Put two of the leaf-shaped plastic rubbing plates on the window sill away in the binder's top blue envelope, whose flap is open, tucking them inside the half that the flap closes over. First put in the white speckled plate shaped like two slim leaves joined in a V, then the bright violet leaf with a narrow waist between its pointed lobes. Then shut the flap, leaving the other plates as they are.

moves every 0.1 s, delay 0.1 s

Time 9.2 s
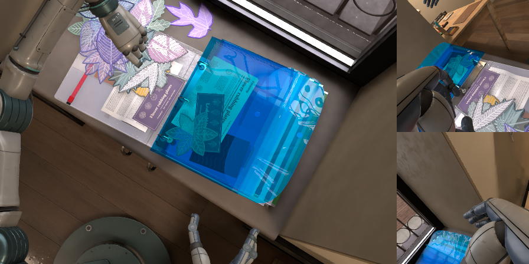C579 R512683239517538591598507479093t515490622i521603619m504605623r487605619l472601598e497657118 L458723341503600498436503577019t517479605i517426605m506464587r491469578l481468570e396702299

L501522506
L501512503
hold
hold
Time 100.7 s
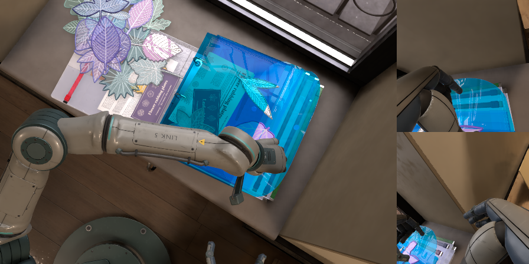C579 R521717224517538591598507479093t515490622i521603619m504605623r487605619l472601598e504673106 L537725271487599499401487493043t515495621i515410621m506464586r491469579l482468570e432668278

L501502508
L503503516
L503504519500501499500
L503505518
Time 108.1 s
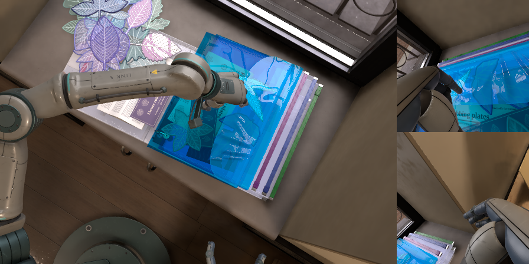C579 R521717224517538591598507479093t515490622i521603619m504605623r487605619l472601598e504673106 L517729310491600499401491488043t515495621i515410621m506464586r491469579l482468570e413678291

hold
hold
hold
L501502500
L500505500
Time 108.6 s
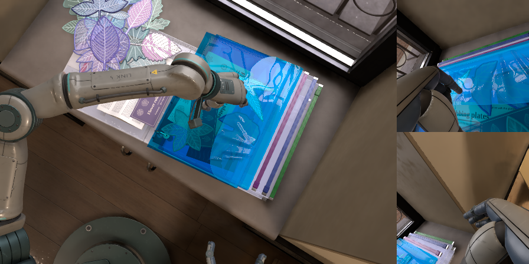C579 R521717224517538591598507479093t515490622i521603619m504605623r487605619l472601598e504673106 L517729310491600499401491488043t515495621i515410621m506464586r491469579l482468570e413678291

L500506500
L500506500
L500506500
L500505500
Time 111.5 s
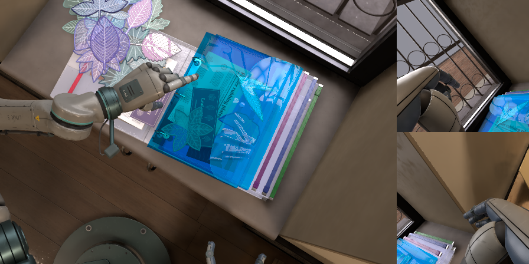C579 R521717224517538591598507479093t515490622i521603619m504605623r487605619l472601598e504673106 L489694308555579528430562464065t515510622i515396618m506464586r491469579l482468570e367710292

hold
hold
hold
hold
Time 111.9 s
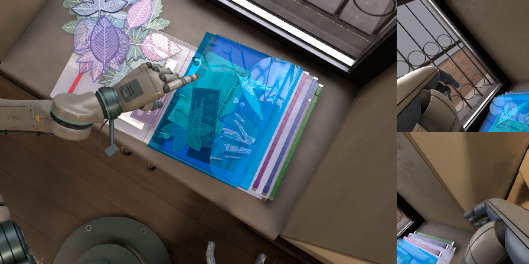C579 R521717224517538591598507479093t515490622i521603619m504605623r487605619l472601598e504673106 L489694308555579528429561464065t515510622i515396618m506464586r491469579l482468570e367710292

hold
hold
hold
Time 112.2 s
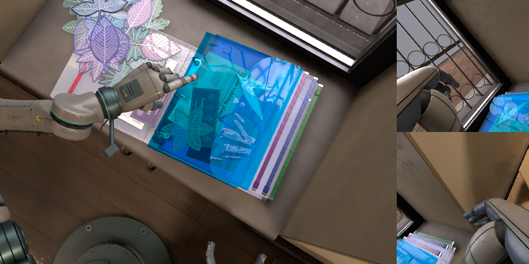C579 R521717224517538591598507479093t515490622i521603619m504605623r487605619l472601598e504673106 L489694308555579528429561464065t515510622i515396618m506464586r491469579l482468570e367710292

hold
hold
hold
hold
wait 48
done
